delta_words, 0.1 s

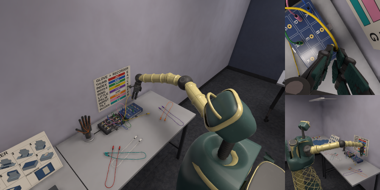R -59 1004 1386, -22 97 0, 4 1 100, 11. Base. Camera 1152, 2 58 82, 100 -3 0

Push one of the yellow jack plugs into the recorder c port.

R down 37 near 1 cw 1 tipleft 4 close 11 B500500500
